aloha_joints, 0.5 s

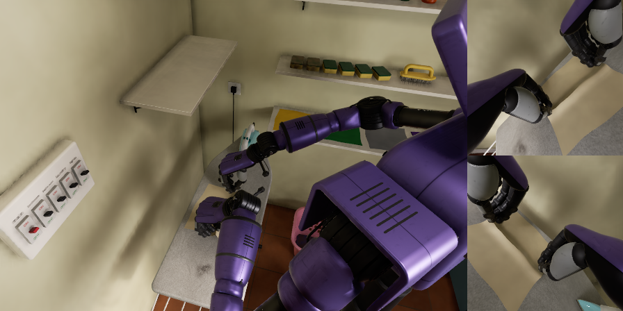R joints 69 -1 -99 65 -124 39 -153, 746 235 934, 0 0 -100, 59 81 0, 0, tips 26 74 215, 36 89 219, 8 87 217, -22 92 213, -48 96 191. L joints 3 37 -28 123 -1 -89 68, 587 408 934, 0 0 -100, -87 -50 0, 0, tips 26 -75 216, 37 -93 219, 7 -90 218, -22 -92 213, -49 -95 191. Torso joints 730. Camera -97 732 2089, 63 -37 -69, -50 -87 2
[0.045, 0.648, -0.493, 2.152, -0.018, -1.557, 1.179, 0.00, 0.026, -0.075, 0.216, 0.037, -0.093, 0.219, 0.007, -0.090, 0.218, -0.022, -0.092, 0.213, -0.049, -0.095, 0.191, 1.198, -0.022, -1.727, 1.142, -2.161, 0.682, -2.674, 0.00, 0.026, 0.074, 0.215, 0.036, 0.089, 0.219, 0.008, 0.087, 0.217, -0.022, 0.092, 0.213, -0.048, 0.096, 0.191, 0.730]

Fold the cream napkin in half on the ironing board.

[0.055, 0.649, -0.483, 2.140, 0.005, -1.553, 1.168, 0.36, 0.026, -0.035, 0.218, 0.038, -0.129, 0.220, 0.007, -0.122, 0.220, -0.021, -0.127, 0.213, -0.049, -0.134, 0.191, 1.199, -0.030, -1.727, 1.135, -2.150, 0.689, -2.679, 0.46, 0.027, 0.028, 0.218, 0.038, 0.139, 0.221, 0.007, 0.140, 0.220, -0.022, 0.140, 0.214, -0.048, 0.140, 0.191, 0.730]
